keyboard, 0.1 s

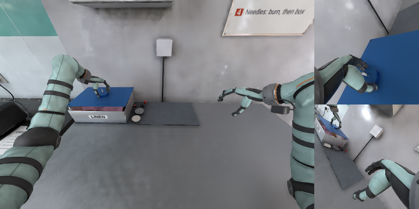R 279 260 328, -25 94 21, -39 -30 87, 62, tips 13 2 105, 18 77 105, 3 77 105. L -303 304 505, 0 100 0, -47 0 -88, 44, tips 13 -11 104, 18 -68 105, 4 -68 105. Base. Head 1 27. Camera 447, 0 61 79, 100 0 0

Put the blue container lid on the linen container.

L> a4 f2 w1 x15
